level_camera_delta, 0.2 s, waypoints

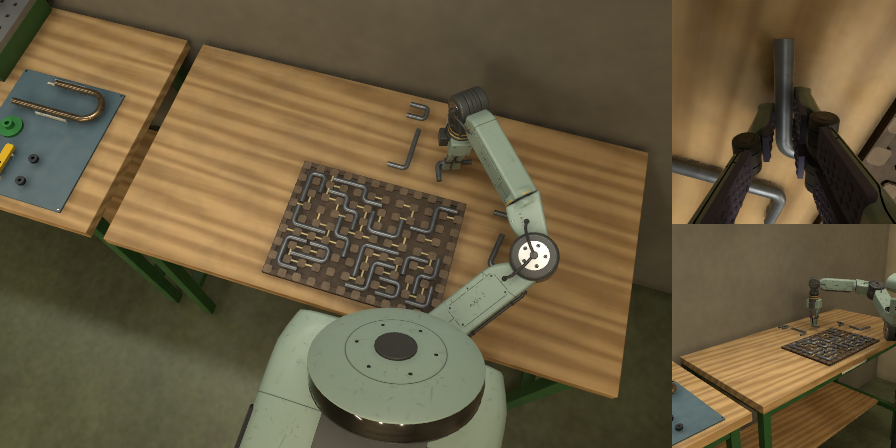R 258 1289 725, 0 100 0, 3 0 -100, 13. Base. Camera 1332, -3 92 39, 100 3 0

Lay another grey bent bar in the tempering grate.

R495483494499494500487 B500500500
